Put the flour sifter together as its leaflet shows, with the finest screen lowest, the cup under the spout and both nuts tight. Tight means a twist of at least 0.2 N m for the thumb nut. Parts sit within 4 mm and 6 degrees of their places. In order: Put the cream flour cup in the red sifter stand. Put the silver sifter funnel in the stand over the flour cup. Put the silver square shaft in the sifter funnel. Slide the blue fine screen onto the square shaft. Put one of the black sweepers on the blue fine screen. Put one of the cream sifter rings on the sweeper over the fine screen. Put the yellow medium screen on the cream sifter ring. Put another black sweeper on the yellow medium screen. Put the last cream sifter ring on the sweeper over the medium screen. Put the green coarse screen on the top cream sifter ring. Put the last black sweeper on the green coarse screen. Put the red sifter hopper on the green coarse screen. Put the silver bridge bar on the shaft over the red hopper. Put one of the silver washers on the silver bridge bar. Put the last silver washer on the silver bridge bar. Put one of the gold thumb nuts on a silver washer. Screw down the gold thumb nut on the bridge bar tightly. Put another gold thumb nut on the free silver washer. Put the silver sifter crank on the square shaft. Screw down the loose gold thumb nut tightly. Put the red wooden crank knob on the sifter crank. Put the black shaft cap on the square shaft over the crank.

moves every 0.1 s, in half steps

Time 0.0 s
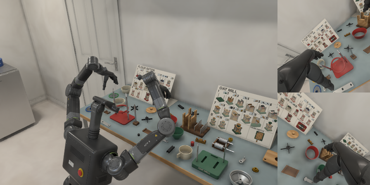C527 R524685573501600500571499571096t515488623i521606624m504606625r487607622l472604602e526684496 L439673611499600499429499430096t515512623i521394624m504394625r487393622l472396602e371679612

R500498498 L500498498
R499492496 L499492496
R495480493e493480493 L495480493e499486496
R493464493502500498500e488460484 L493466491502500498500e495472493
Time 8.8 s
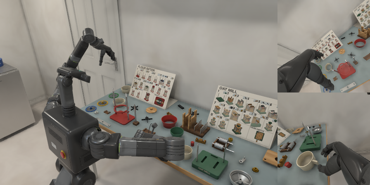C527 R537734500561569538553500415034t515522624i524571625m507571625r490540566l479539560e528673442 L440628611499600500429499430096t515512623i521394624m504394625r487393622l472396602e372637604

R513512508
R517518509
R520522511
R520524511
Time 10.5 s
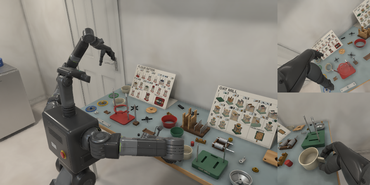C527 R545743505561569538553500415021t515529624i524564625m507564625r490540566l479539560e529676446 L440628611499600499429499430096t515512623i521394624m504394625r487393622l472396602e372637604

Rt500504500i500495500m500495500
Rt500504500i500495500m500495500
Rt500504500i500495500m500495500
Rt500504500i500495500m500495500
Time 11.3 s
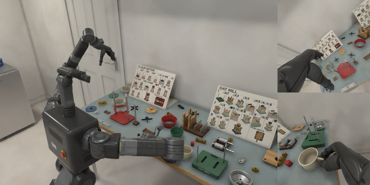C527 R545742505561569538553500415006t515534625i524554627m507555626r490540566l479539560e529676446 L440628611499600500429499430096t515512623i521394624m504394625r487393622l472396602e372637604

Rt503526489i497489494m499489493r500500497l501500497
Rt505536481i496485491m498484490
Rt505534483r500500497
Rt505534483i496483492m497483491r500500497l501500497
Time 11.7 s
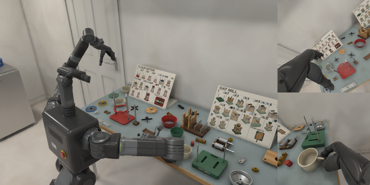C527 R545743505561569538553500415002t516537624i525554625m509554625r490540563l479539557e529676446 L440628611499600499429499430096t515512623i521394624m504394625r487393622l472396602e372637604

R498494498
R498486498i494484493r500500497
R496478497i492487494m497482490r500500497l500500498
R494464497
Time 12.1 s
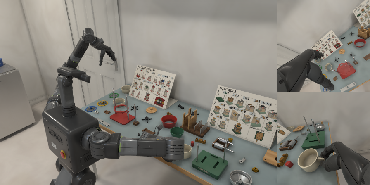C527 R545740504561569538553500415002t514537624i523554625m506554625r490540560l479539554e529675445 L440628611499600500429499430096t515512623i521394624m504394625r487393622l472396602e372637604

R488454496t506534483i495484493r500501497l500501498
R476456500500498500500e500478500
R459468504500496500500i499481491m500484491l500501499e501476518
R444480507500492500500t504533483i502479490m501487492r499501499l500501499e503478535
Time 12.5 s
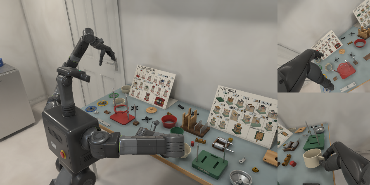C527 R539732505560569540555500416000t518538624i516556626m505551624r490541557l479540552e529671445 L440628611499600500429499430096t515512623i521394624m504394625r487393622l472396602e372637604

R433490512500490500500e502482549
R431492511500490500500t501533483m500489493l500501499e500482561
R431492511500492498500t499533483i495481491r500501499e497474572
R432494509500492500500i494484492m503488493e491468582
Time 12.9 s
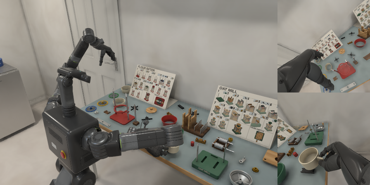C527 R524731507558569544560500420001t518536625i527553625m502552624r490542557l478541551e529666457 L440628611499600500429499430096t515512623i521394624m504394625r487393622l472396602e373637604

R431490511500490500500e486462589
R432496509500490500500e479468592
R438492510500492500500e474472589
R444494507500494500500e473478579 Le496496499
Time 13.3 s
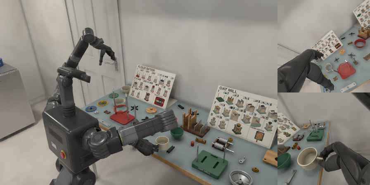C527 R511730509555569548566500425002t518536624i527552625m509553625r490542556l478542551e524659476 L439628611499600500429499430096t515512623i521394624m504394625r487393622l472396602e372637604

R455498503498494500500e476488563
R469494503500496500500
R480500501e488496526
R490498500
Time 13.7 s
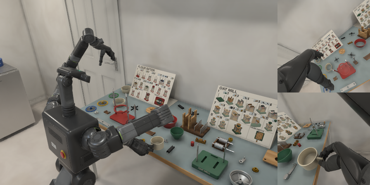C527 R505730510554569549567500426002t518536624i527552625m509553625r490542556l478542551e520658486 L439628612499600499429499430096t515512623i521394624m504394625r487393622l472396602e372637604

hold
hold
Rt499535482i493486493m496487493r500501499
hold
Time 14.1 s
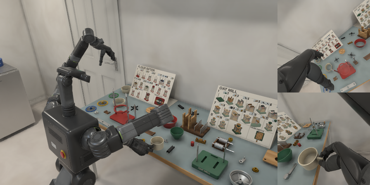C527 R505730510554569549567500426002t517537624i523554625m505553625r490543556l478542551e520657486 L439628612499600499429499430096t515512623i521394624m504394625r487393622l472396602e372637604

B500503500
Ri498482492m501486492 B501510500
Rt500532483i499480491m503486492 B501521500
B502532500
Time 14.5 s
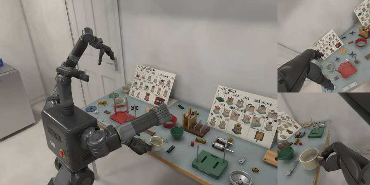C527 R501730514553569549567500426001t517538624i523555626m505553625r490543556l478542551e517657489 L437628615498600500429499430096t515512623i521394624m504394625r487393622l472396602e369637607

Rt498533483m498487493 B502541500
B503549500
Ri495483492m502485492 B503554500
B503558500
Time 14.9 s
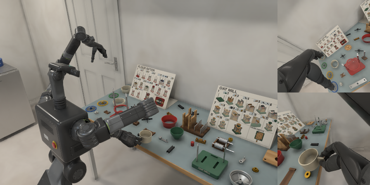C527 R486730531554569549567500426002t516537624i523554625m505553625r490543556l478542551e503657505 L421628632499600499429499430096t515512623i521394624m504394625r487393622l472396602e355637623

B503559500
Rt499533483m499486492 B503559500
B503556500
B503552500
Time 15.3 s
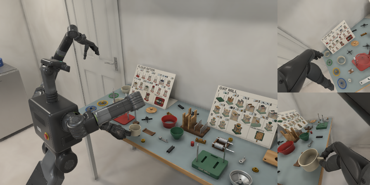C527 R468729550554569548567500426002t515537624i522554625m509554625r490543556l478542551e486657523 L403628651499600499429499430096t515512623i521394624m504394625r487393622l472396602e338637641

Rm496487493 B503544500
B502536499
B501526499
Rm499484491 B501515500
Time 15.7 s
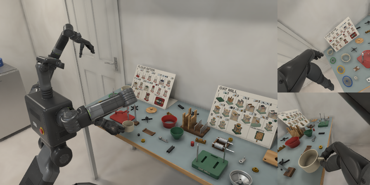C527 R459729560554569548567500426002t513538624i521554625m505555625r490543556l478542551e475657535 L394628662499600499428499430096t515512623i521394624m504394625r487393622l472396602e328637653

hold
hold
hold
hold
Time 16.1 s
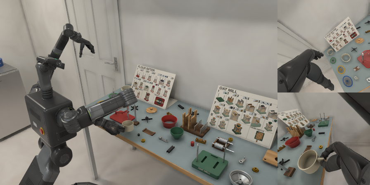C527 R460730560554569549567500426002t513538624i521553625m508555626r490543556l478542551e474657536 L395628661499600500428499430096t515512623i521394624m504394625r487393622l472396602e327637654

hold
hold
hold
Rt503532484i498484493m497482491
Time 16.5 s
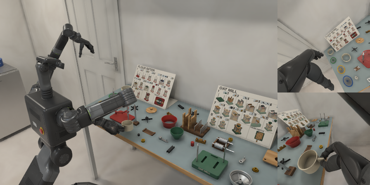C527 R459730561554569548567500426002t513538624i521553625m508555626r490543556l478542551e474657536 L394628662499600499429499430096t515512623i521394624m504394625r487393622l472396602e327637654

hold
hold
R493500505i501481491e494496513
R486502514e485492528
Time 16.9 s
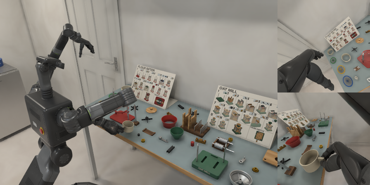C527 R458730561554569549567500426002t513538624i519555625m504554625r490543556l478542551e474657537 L394628662499600500429499430096t515512623i521394624m504394625r487393622l472396602e327637654

R476504523502498500500e475490545
R469508530502496500500e465486557
R463512539502496500500e457490564
R460508546504496501500 Le502502498
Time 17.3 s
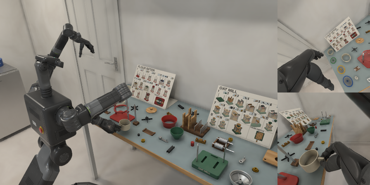C527 R452732569552568551569501428002t513538624i520554625m504554626r490543556l478542551e466655548 L394628662499600500428499430096t515512623i521394624m504394625r487393622l472396602e326636654

R456512546504496503500e466516551
R456512546504496503500
R458508548504496501500
R456512546504496501500
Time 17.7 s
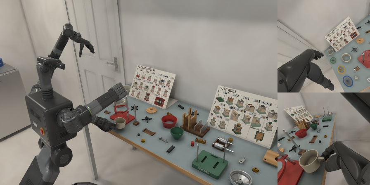C527 R442735579550568553571503429002t513538624i520554625m504554626r490543556l478542551e459659558 L394628662499600499429499430096t515512623i521394624m504394625r487393622l472396602e327637654

R458512548e471526532
R462510551502496502500e480540523
R470510552
R474510551e478530521
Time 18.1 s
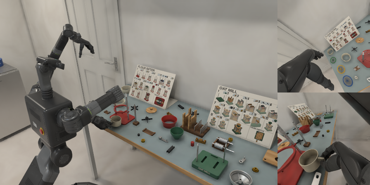C527 R434737590549568555572504431002t513538624i520554625m504554626r490543556l478542551e454666564 L394629662499600499429499430096t515512623i521394624m504394625r487393622l472396602e327637654

R479502545
R481504533
R486504522t501532484i499482492m501483490
R492500513
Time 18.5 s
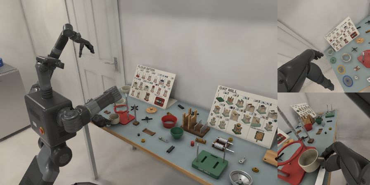C527 R431738597549568555572504431002t513538624i522554625m505554626r490543556l478542551e449668568 L394628662499600499429499430096t515512623i521394624m504394625r487393622l472396602e326637654

hold
R500498500i497486493
R500498498
hold
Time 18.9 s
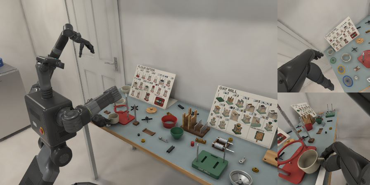C527 R431738598548568555572505431002t512538624i521553625m506555626r490543556l478542551e449668568 L394628662499600499429499430096t515512623i521394624m504394625r487393622l472396602e327637654

hold
Rt503532484i499484493m499482489
hold
R501498496i497486494
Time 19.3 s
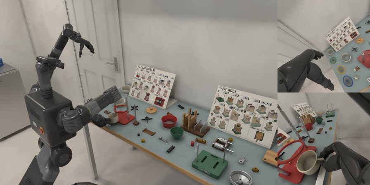C527 R431738598548568555572505431001t511537624i527550624m507556626r490543556l478542551e449668568 L394628662499600499429499430096t515512623i521394624m504394625r487393622l472396602e326637654

R503498494t504533484i494493497m497480488
hold
Rt507532485i497489495
Ri497487494
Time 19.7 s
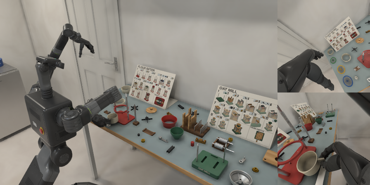C527 R431738597548568555572505431001t511538623i523552625m508556626r490543556l478542551e449668568 L394628662499600499429499430096t515512623i521394624m504394625r487393622l472396602e326637654

hold
R500498500500502500500
R502498500502504500500
R506498503502506500500t508532484m497479487
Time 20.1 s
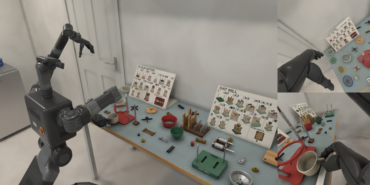C527 R431738598549568555571505430001t511538624i523552625m508556626r490543556l478542551e449668568 L394628662499600499429499430096t515512623i521394624m504394625r487393622l472396602e326637654

R509496506504508501500e507508495
R511496510504510503500
R514496512504512503500
R516496517502514500500
